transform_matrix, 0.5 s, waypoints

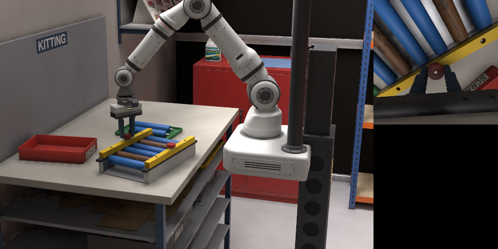R 552 137 102, 0 1 -100, 65 76 0, 30. Base. Camera -233 2004 780, 27 -91 -30, -96 -28 0
matrix: -0.760 0.649 -0.002 0.552 0.649 0.760 0.006 0.137 0.006 0.003 -1.000 0.102; gripper: 0.030
base: 0.000 0.000 0.000

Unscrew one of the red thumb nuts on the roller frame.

matrix: -1.000 0.029 0.005 0.552 0.029 1.000 0.006 0.136 -0.005 0.006 -1.000 0.100; gripper: 0.020
